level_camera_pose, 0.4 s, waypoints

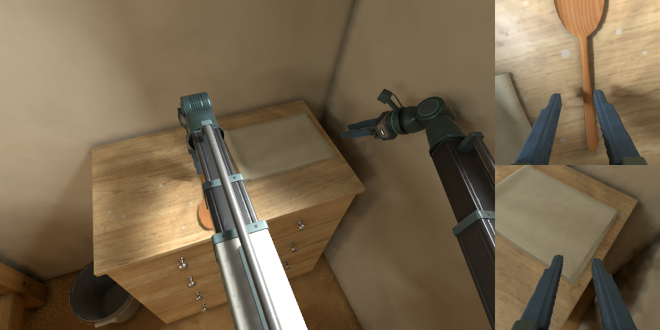R 310 615 609, -53 70 47, 66 0 75, 35. L -113 686 517, 0 100 0, -98 1 -20, 40. Camera 1624, 1 79 61, 100 -1 0
R577654402447570547566500575035 L472671379500600500402501480040

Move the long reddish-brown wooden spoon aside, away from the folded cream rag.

R577654402447570547567500575035 L471672370500600500402501479040
